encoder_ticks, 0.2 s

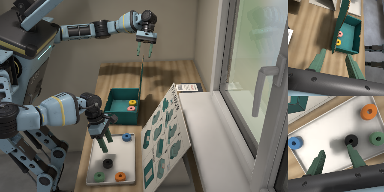R joints 110 66 -95 110 73 -73 55, 510 -357 73, 25 -3 -97, -13 -99 0, 55. L joints 108 29 -57 54 106 -100 -57, 625 197 245, -11 -62 -78, -99 -2 15, 50. Torso joints 423. Base. Camera 753 -1312 876, -8 86 -51, 100 8 -2
3299,2797,970,3302,2877,1214,2673,55,3274,2383,1402,2664,3249,912,1402,50,423,0,0,2048

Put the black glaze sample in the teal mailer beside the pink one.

3275,2843,976,3264,2876,1248,2613,55,3274,2384,1402,2664,3249,911,1402,50,423,0,0,2048
